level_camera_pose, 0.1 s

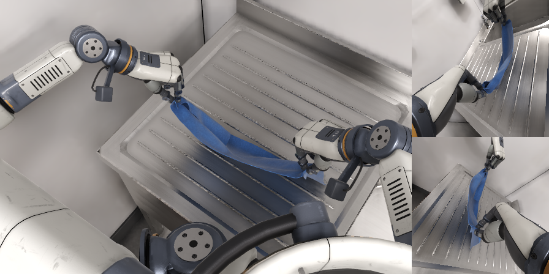R 161 686 335, 1 100 0, -69 1 72, 0, tips 15 38 125, 17 51 126, 6 45 63, -10 43 56, -22 42 50. L -106 687 509, 14 99 3, -98 15 -11, 0, tips 14 -41 125, 16 -54 126, 6 -45 63, -10 -42 56, -22 -41 51. Camera 846, -4 86 51, 100 5 0
R540671334501600500431501572000t500500500i500500500m500500500r500500500l500500500 L473672377514599503402515489000t500500500i500500500m500500500r500500500l500500500

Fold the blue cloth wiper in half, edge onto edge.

R545664339501600500430501571000t501513495i502485494l501499501 L478665386518598506405519474000t502484494i503517493r500498499l500499499
